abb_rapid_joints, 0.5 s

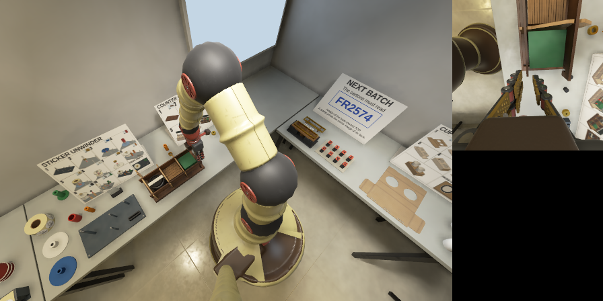R joints 3 10 35 109 0 26 -92, 479 -21 144, 0 0 -100, 100 0 0, 22. Torso joints 257. Camera 30 148 973, 39 -33 -86, -63 -77 0
MoveAbsJ [2.7,9.9,35.2,108.8,-0.4,25.9,-92.5], vmax, fine, tool0;
g_MoveTo 21.9;
Set_torso [257.1];

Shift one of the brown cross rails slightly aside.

MoveAbsJ [2.7,11.1,36.1,108.4,0.3,24.1,-93.7], vmax, fine, tool0;
